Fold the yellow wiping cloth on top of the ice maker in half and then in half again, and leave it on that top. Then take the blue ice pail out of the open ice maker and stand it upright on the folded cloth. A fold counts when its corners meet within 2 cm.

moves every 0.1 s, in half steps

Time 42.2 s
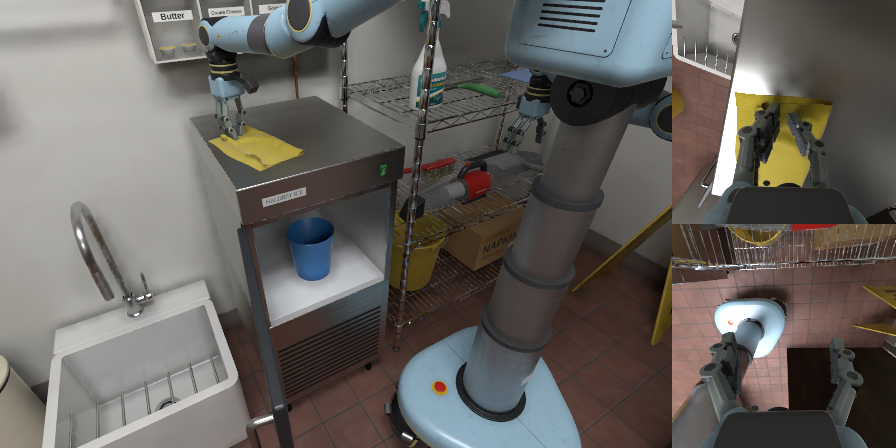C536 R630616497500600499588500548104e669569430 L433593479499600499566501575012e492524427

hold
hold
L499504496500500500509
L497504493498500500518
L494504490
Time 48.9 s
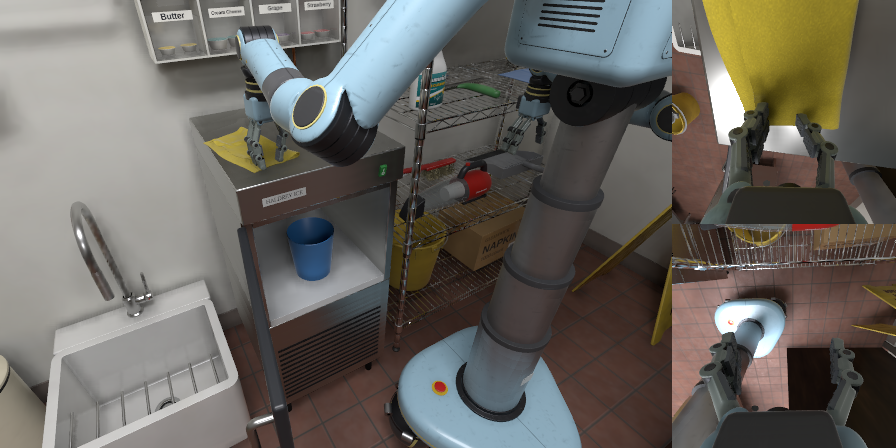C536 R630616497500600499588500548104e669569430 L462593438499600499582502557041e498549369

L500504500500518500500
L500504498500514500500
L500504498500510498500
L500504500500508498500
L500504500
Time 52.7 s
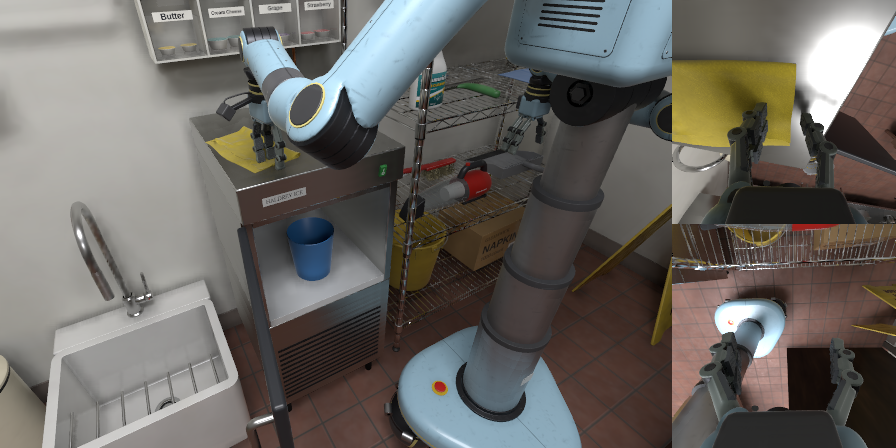C536 R630616497500600499588500548104e669569430 L463594437498600503566504425044e498548364

L494504509498498500470
L492506510
L492506510500500500468
L490506508
L490506508
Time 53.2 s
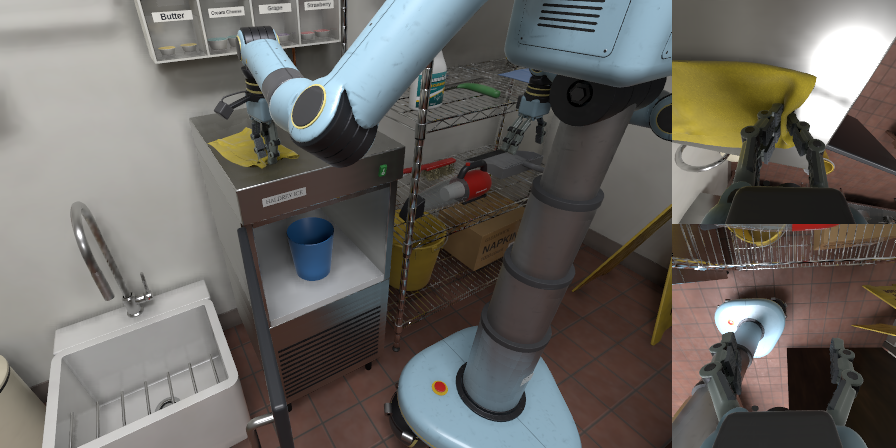C536 R630616497500600499588500548104e669569430 L461594440498600503566504425004e498549368

L492506507
L494506507
hold
L498506502
hold
hold
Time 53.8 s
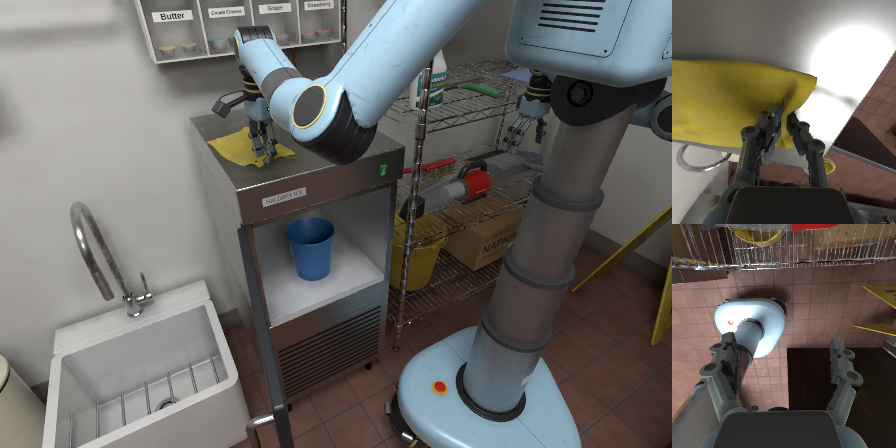C536 R630616497500600499588500548104e669569430 L460594441498600503566504425003e498549370

hold
L503494486495502497500
L506486471493506494500
L511484457495510495500
L513490448498514498500
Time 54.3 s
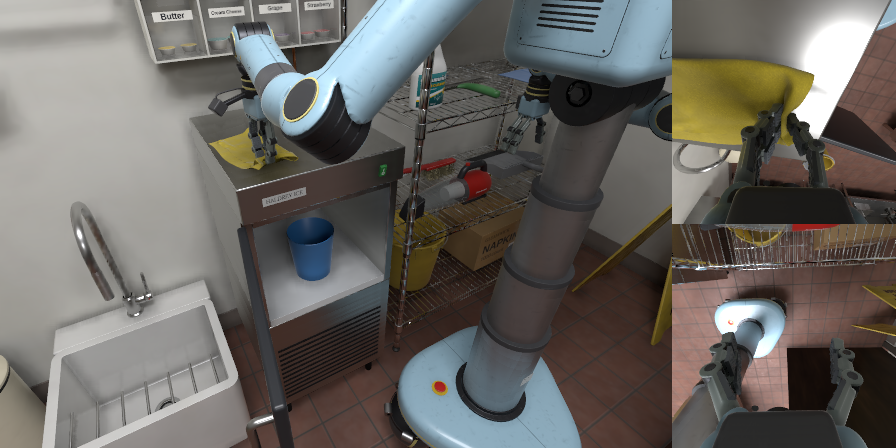C536 R630616498500600499588500548104e669569430 L461591435500600500562500422003e496546365

L513494448500516500500
L512496455500516500500
L507496475
hold
hold
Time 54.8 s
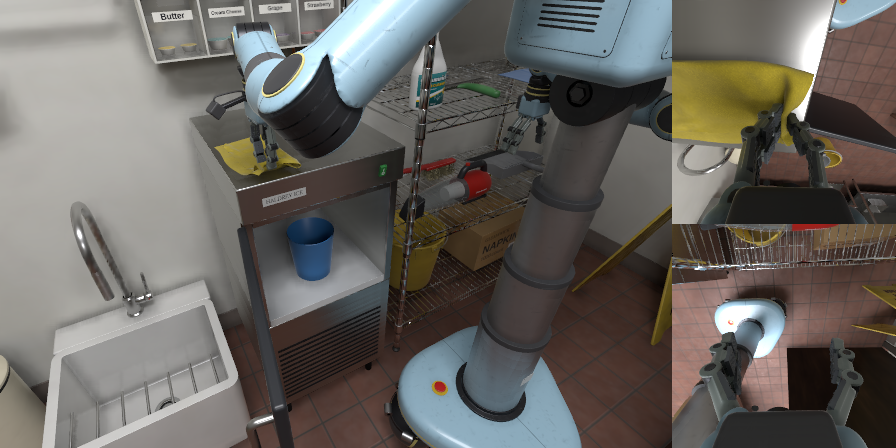C536 R630616497500600499588500548104e669569430 L463591428500600500555500417003e492538353

hold
hold
hold
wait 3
L492482508500498500500
L485464521502496500500
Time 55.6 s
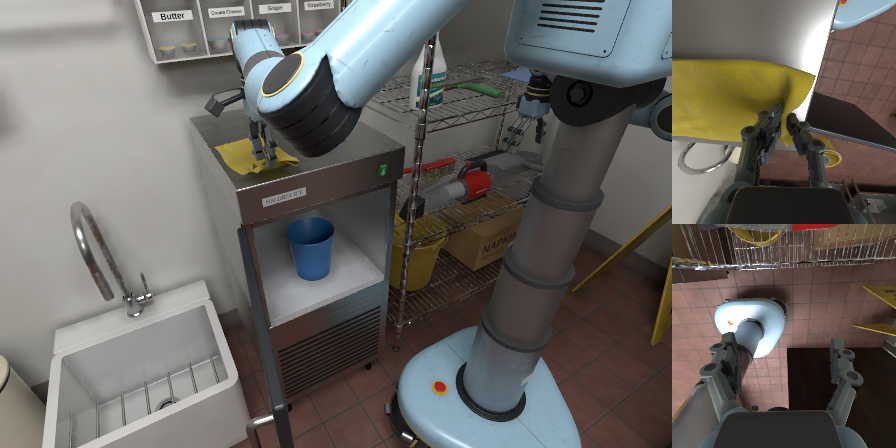C536 R630616497500600499588500548104e669569430 L462589429500600500556500417003e492538354

L476450536504496501500
L470444543504498501500
L467438548506500501500
L465440550506500501500
L462456553
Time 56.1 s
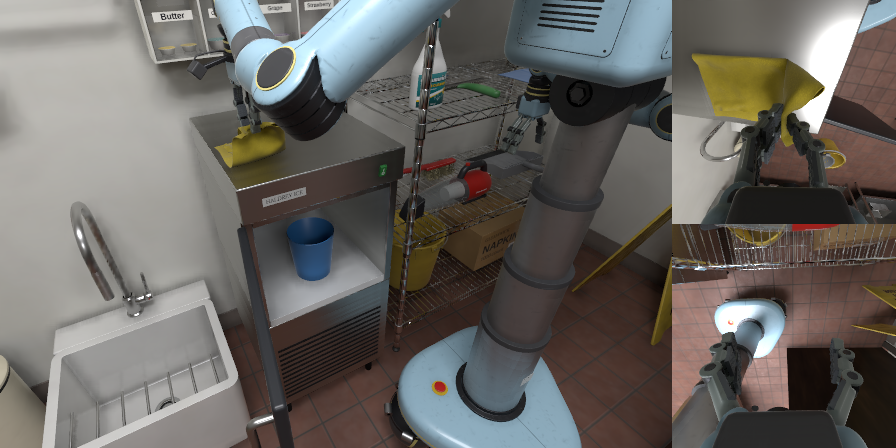C536 R630616497500600499588500548104e669569430 L455575439499600504557504418003e488538366

L461476555502500500500
L464508554
L467532546498500502500
L475540538
L481534531498500502500
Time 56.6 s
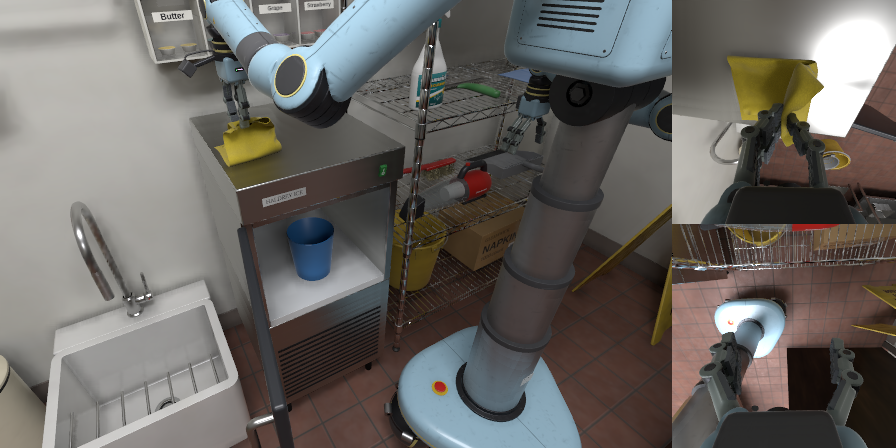C536 R630616497500600499588500548104e669569429 L446577452500600504557503418003e490543387

L490520518
hold
L500502498500500502500
hold
hold
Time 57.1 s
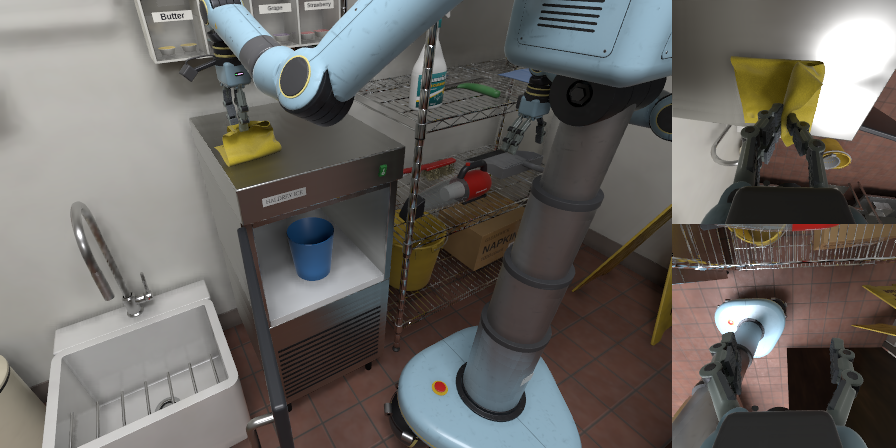C536 R630616497500600499588500548104e669569430 L445580454499600503557503418003e492543391

L492512510498500500500
L484524519496500499500
L480532526496500499500
L480534528496500499500
L482532525
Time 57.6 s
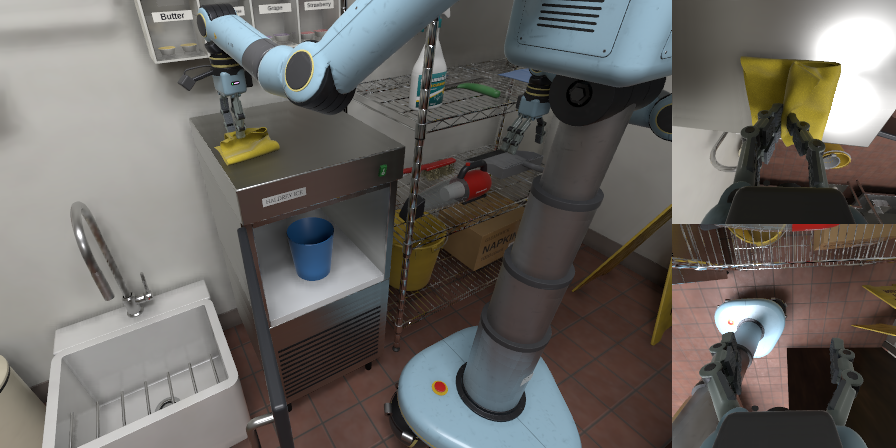C536 R630616497500600499588500548104e669569430 L441587460501600500558499418003e493543400

L488528520
L494516511
hold
hold
hold
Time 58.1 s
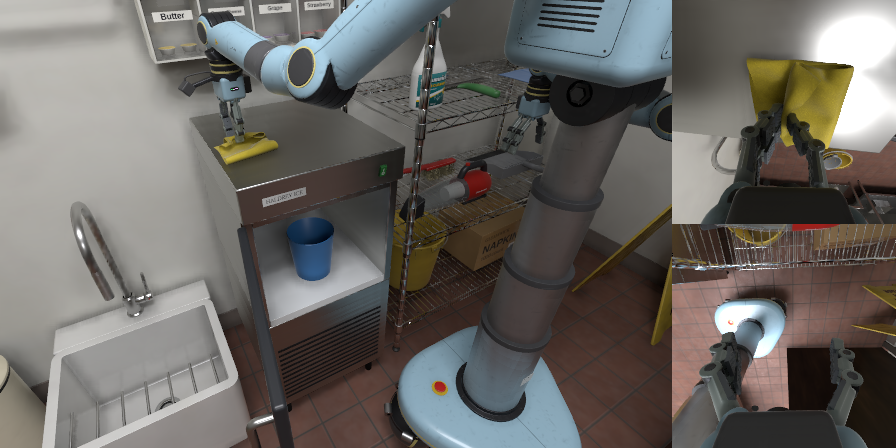C536 R630616497500600499588500548104e669569430 L439589462500600500557500418003e493542404

hold
L500500500498500500512
L498500500500500500524
L495500503
L492500508
L490502516
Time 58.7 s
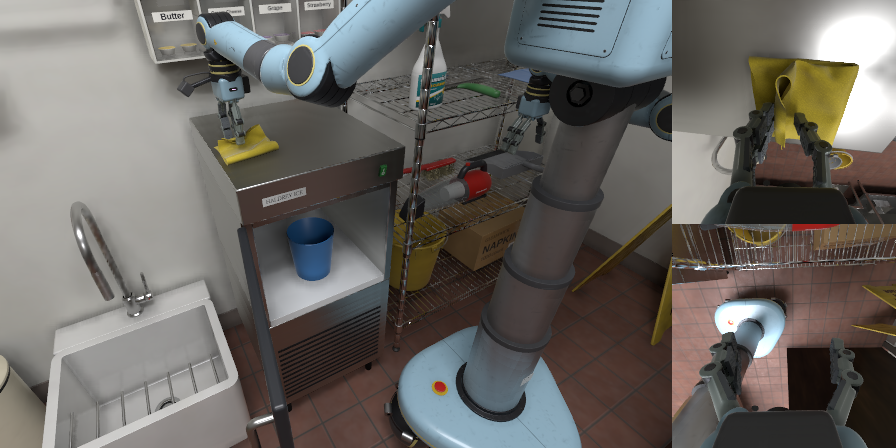C536 R630616497500600499588500548104e669569430 L438590462500600500558500418028e493541405

L488502520
L485502521
L485500521
L485500521
L488496520500500500510
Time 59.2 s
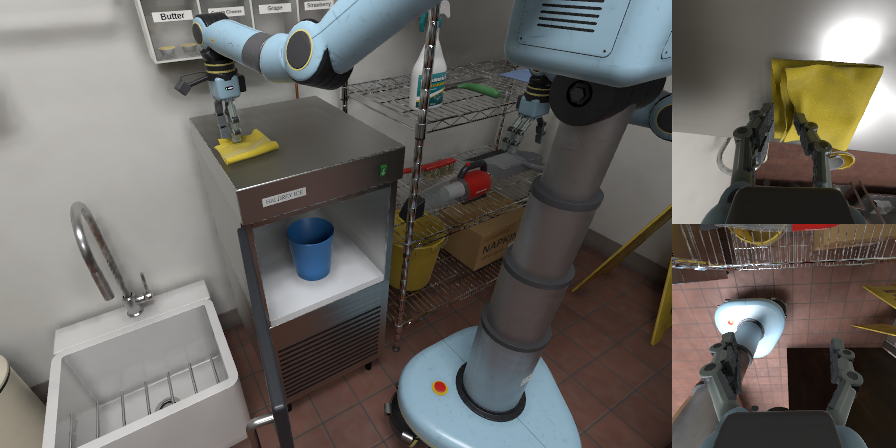C536 R630616497500600499588500548104e669569430 L435590467500600500557500418028e492536413

L493478515
L504460509502500502526
L529450496505500503500
L557452484510500502517
L566458478512500503500
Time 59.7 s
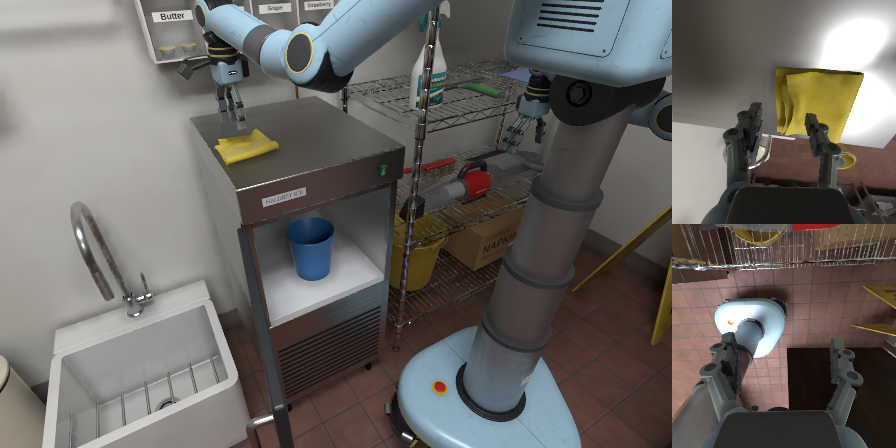C536 R630616498500600499588500548104e669569430 L439581469499600503557504418060e493539409

L564464479510500502510
L549474484508500500500
L533482491
L515492495
hold
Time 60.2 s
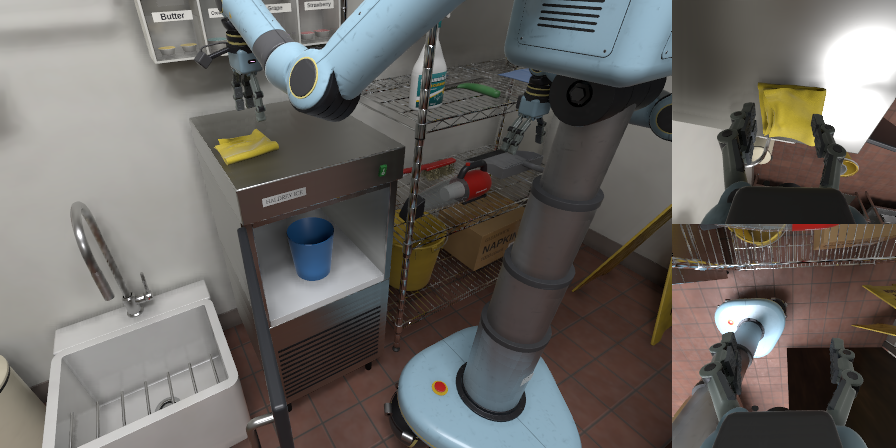C536 R630616497500600499588500548104e669569430 L450575465497599510557509419070e494545398

hold
hold
L499504494500486500497
L496510491498470498494
L495516487497454497500
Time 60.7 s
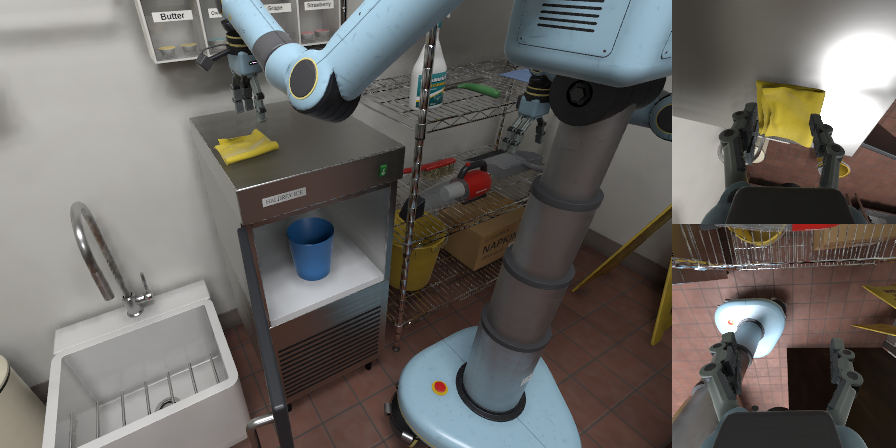C536 R630616497500600499588500548104e669569430 L449576464498600509565508425064e494545397

L493518486495444495496
L493520484495438495500
L491520484495438495497
L494520482495438495500
L493520484495438495496
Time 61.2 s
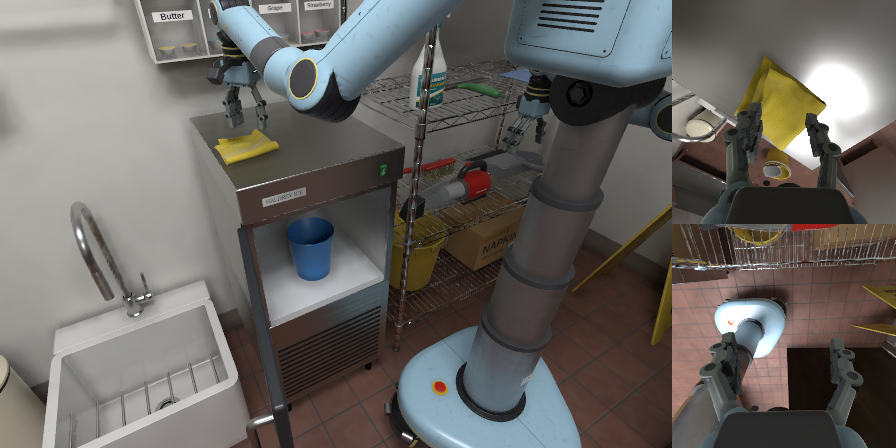C536 R630616497500600499588500548104e669569430 L447581461500600503595501468057e494545397

L493522484495440497500
L490524488495444497500
L487530501497462497500
L484534517498480498500
L482526527
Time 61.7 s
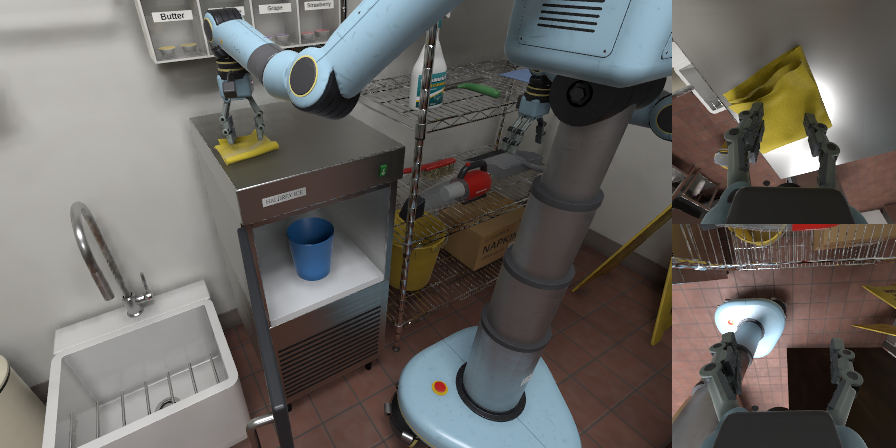C536 R630616497500600499588500548104e669569430 L444589460503600500600497508052e494544400

L479512530
L477502532
L477502532
L480502528
L485504523
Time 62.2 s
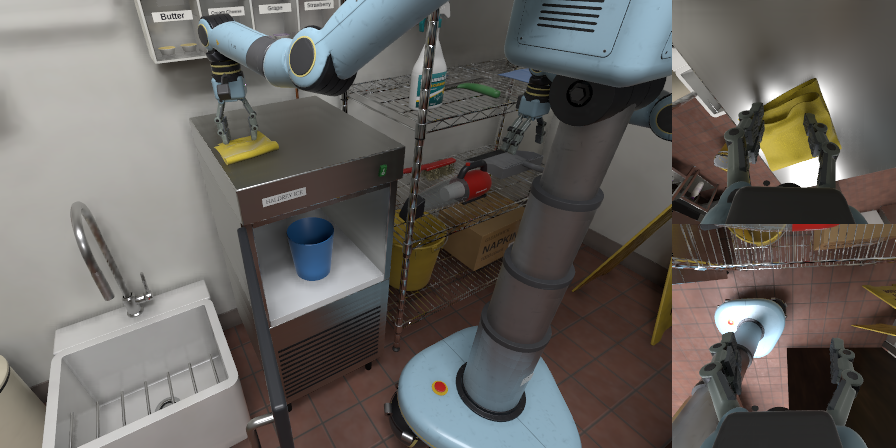C536 R630616497500600499588500548104e669569429 L439591467503600500600497509052e493538412

hold
L497500503
hold
hold
hold
L500504502
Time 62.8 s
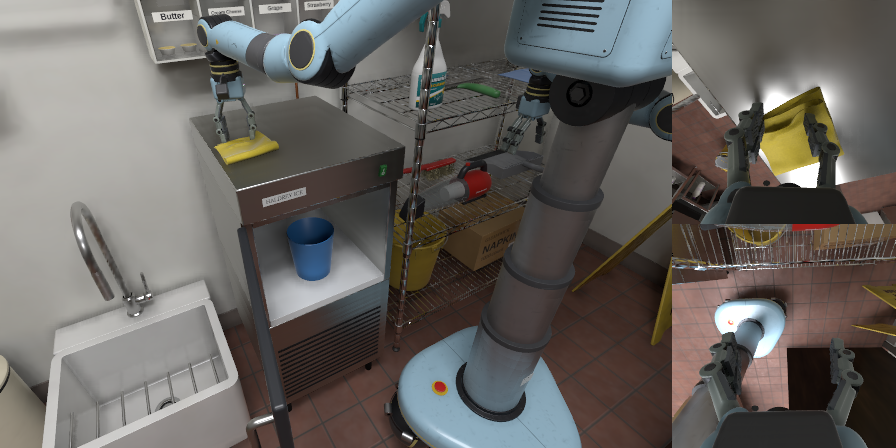C536 R630616497500600499588500548104e669569430 L438591470503600500600497509052e493537414

L499508504502500502500
L499508504
L500508502
L500506500
L500506500
